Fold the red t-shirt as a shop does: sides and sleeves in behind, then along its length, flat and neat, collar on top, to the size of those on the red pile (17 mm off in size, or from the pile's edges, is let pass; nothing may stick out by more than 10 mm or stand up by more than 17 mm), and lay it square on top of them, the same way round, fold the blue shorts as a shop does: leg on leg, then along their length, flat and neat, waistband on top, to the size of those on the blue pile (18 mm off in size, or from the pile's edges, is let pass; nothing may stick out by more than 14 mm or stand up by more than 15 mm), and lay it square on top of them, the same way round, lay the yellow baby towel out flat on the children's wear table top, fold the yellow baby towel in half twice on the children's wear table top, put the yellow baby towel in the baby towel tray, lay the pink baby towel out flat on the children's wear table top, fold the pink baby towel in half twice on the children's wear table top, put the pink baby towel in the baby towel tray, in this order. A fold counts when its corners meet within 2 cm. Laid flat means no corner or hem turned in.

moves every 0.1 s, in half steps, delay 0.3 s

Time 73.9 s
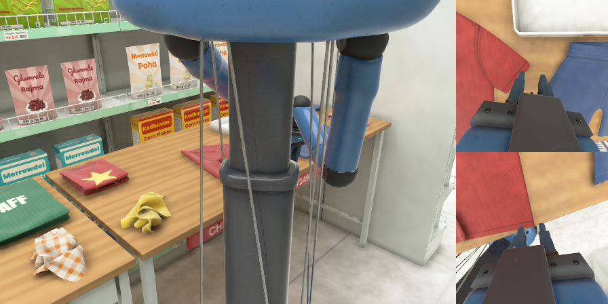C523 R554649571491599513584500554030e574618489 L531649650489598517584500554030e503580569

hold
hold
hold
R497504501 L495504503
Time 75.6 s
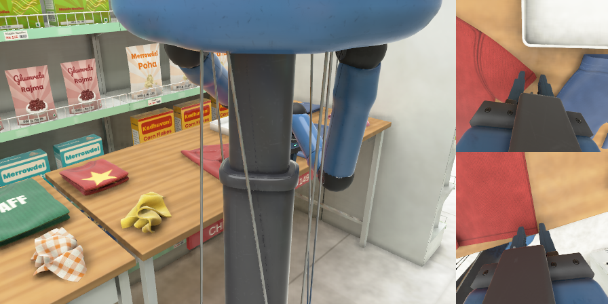C523 R552655572493599510583500556030e573620492 L525655651490598514582500557030e500581571

R499510497 L496510501
R500512500 L496512501
R500510500 L497510501
R500508500 L497510501
R500508500 L497508501
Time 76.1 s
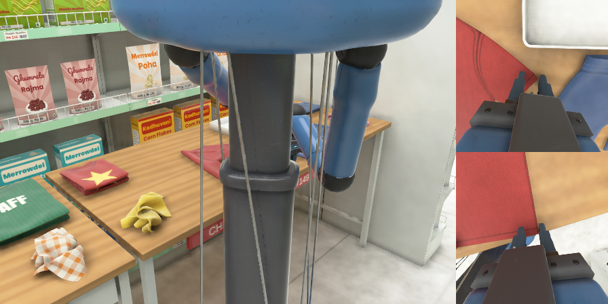C523 R552657572493599510583500556030e573620491 L524657651490598514582500557030e500581571

hold
R498502499 L498502499
L498504499
R500502500
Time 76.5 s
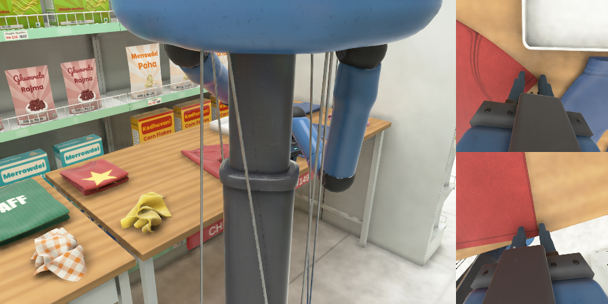C523 R552658572493599510583500556030e574620491 L524658652490598514582500557030e500579572

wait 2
R498502499500500500497 L496502499500500500495
R497502497500500500493 L496502499500500500490
R497502497 L497502497500500500490
R496502499500500500489 L497504497
R496502499 L495502496
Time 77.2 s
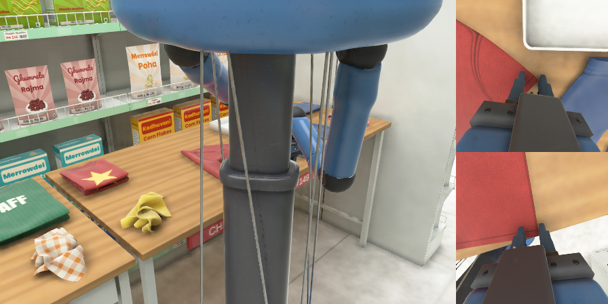C523 R551658572493599510583500556030e574620490 L523658652490598514582500557030e500580572

R496502499500500500495 L496502499500500500493
hold
R498502499500500500497 L496502499500500500490
R497502497
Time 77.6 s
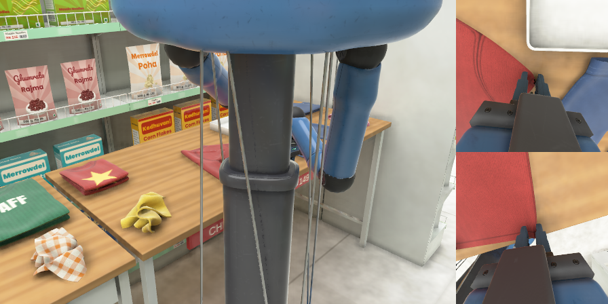C523 R550658571493599510583500556014e573620490 L522658651490598514582500557020e499582571

R497502497501500498497 L497502497500500500497
R497502497 L497504497
R497502497500500500497 L497502497500502500497
R496502499 L497502497
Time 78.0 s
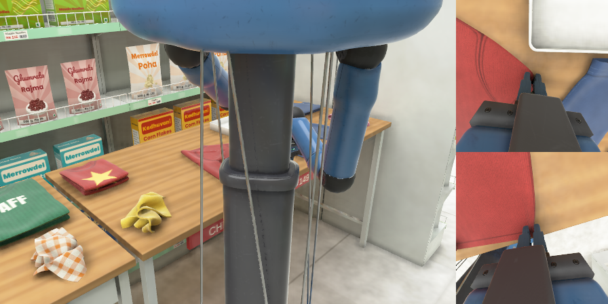C523 R550658571493599510583500556006e573620490 L522658651490598514582500557005e498583570

R496502499
R497502497 L496502499
R497502497
L497502497
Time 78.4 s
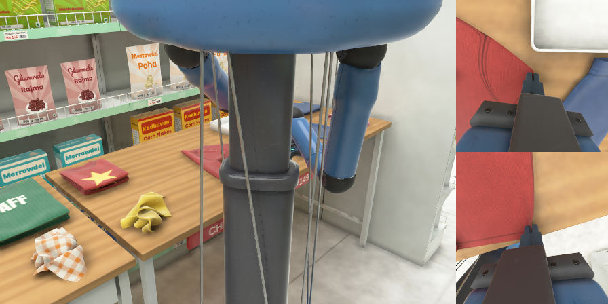C523 R549658570494599510583500556004e573620490 L521658650490598514583500556002e498584569

hold
hold
hold
R497500497 L497496497
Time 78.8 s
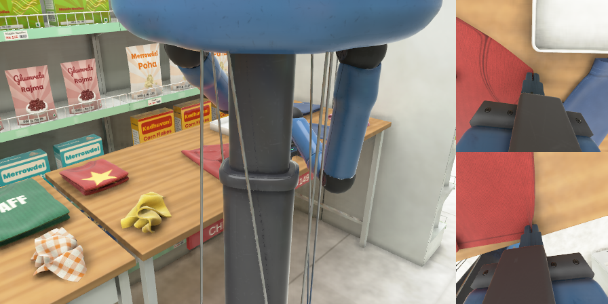C523 R549658570494599510583500556004e573620490 L521658650490598515583500556002e497585568

R497496497502500501500 L492488493501500498500
R497494497 L487480494501500496500
R495492496 L484478490501500496500
R495490496503498499500 L484476490503500497500
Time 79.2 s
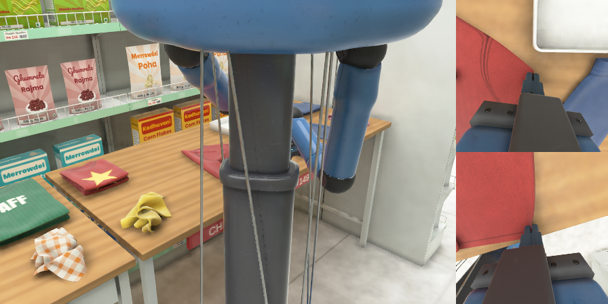C523 R548658570494599510583500556004e574620489 L520658649490598514583500556002e496588567

R494490498 L484476490503500497500
R495492496501500498500 L485476489502500494500
R495490496503500499500 L485474489502500494500
R495490496503500499500 L480472489504500495500
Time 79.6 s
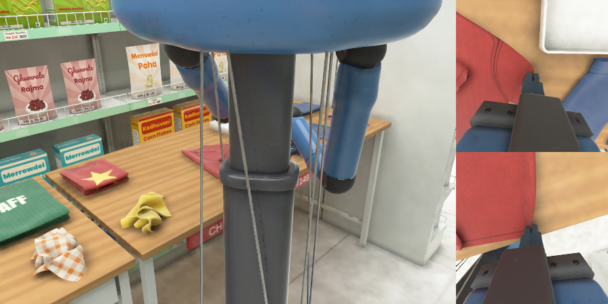C523 R547656569494599512582498557004e574620488 L516652647494598517583496556002e493594562

R493490496503500499500 L479470489504500495500
R493490496503500499500 L479470487504500495500
R493490496503500497500 L479468487504500493500
R493488496503500497500 L476466483504500493500
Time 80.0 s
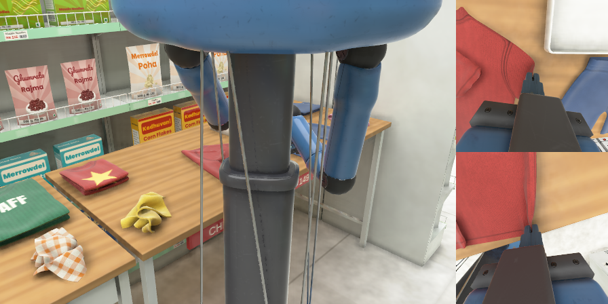C523 R546654568495599513582497557004e573620488 L513647645498598519582491556002e489599558

R494488494503500497500 L474466483504500493500
R492490493 L474466483505500491500
R492490493503500499500 L472468482505498491500
R490490492503500497500 L468470481505500491500
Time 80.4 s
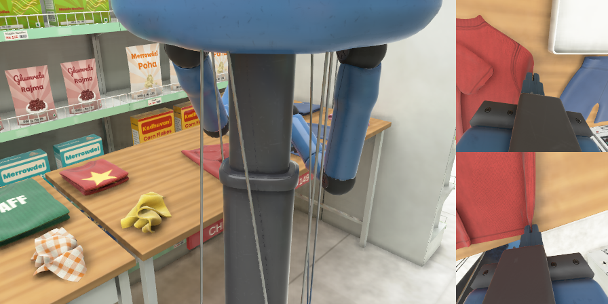C523 R545652567497599516582493557004e573620487 L508639641503597523582485555002e485603553

R490492492504500495500 L467472480507500492500
R488494492504500495500 L465474480508500490500
R488494492504500495500 L465478478506500489500
R488494492503500497500 L466486476506500489500
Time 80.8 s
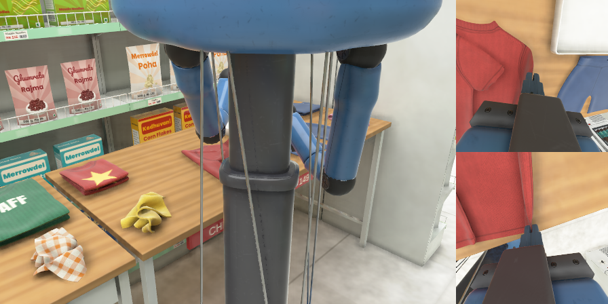C523 R543650566499598518582490556004e573620486 L501632637509596527580477555002e480607549

R488498492503500497500 L465494478506500487500
R491500490502500494500 L465502478506500487500
R491502490502500494500 L465508478506502487500
R490502492503500497500 L467510478504502487500
